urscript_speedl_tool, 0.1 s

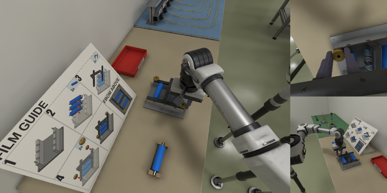R 132 505 303, 0 100 0, -94 0 35, 26. Base. Camera 576, -3 82 56, 100 4 0

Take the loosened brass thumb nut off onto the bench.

speedl(in_tool([0.002, -0.003, -0.001, 0.01, 0.00, -1.87]), a=5)
rq_move(254)
set_base([0.000, 0.000, 0.00])
